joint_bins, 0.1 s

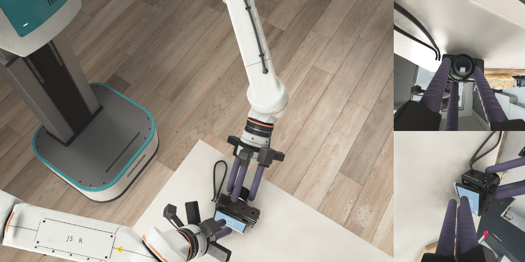R joints 80 38 93 62 99 67 135, 808 -178 35, 24 60 -77, -66 68 32, 10. L joints 95 14 57 58 0 -39 -46, 795 -89 50, 21 -76 -61, 86 44 -26, 51. Torso joints 779. Camera 866 -358 902, -26 37 -89, 82 57 -1

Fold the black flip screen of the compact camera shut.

127 128 128 128 128 127 129 22 128 128 128 128 128 128 128 99 128
